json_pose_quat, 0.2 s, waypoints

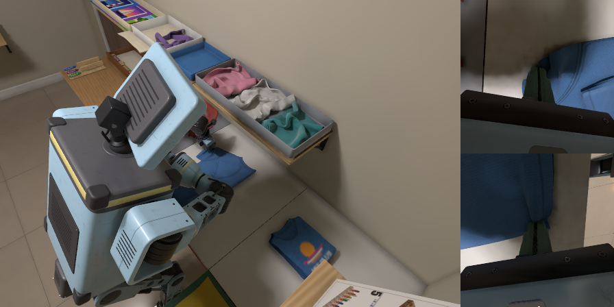R 260 148 776, 0 4 -100, -100 -1 0, 4. L 556 205 782, 26 2 -96, -1 -100 -2, 2. Base. Camera 1 -578 1831, 44 49 -75, 77 -64 3
{"right": {"position": [0.260, 0.148, 0.776], "rotation": [0.015, -0.709, 0.705, 0.015], "gripper": 0.004}, "left": {"position": [0.556, 0.205, 0.782], "rotation": [0.011, -0.991, 0.004, -0.132], "gripper": 0.002}, "base": [0.000, 0.000, 0.000]}

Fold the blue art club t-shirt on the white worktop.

{"right": {"position": [0.260, 0.145, 0.781], "rotation": [0.035, -0.708, 0.704, 0.032], "gripper": 0.000}, "left": {"position": [0.556, 0.199, 0.793], "rotation": [0.025, -0.991, 0.006, -0.131], "gripper": 0.000}}
